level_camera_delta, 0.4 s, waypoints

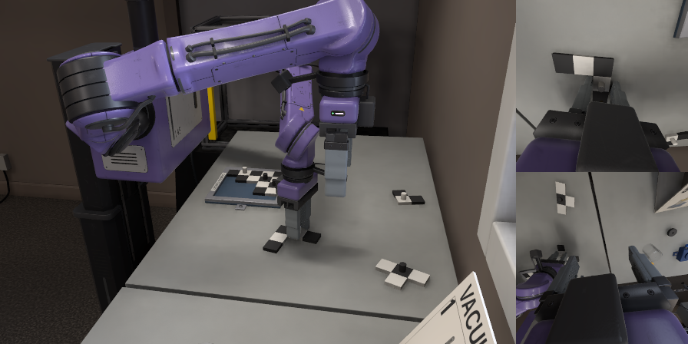R 108 306 638, 0 100 0, -24 0 -97, 94. L 65 551 880, 0 100 0, 52 0 85, 36. Base. Camera 1423, -2 43 90, 100 4 0

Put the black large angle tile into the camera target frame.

R500500500 L500500500500500500464 B500500500
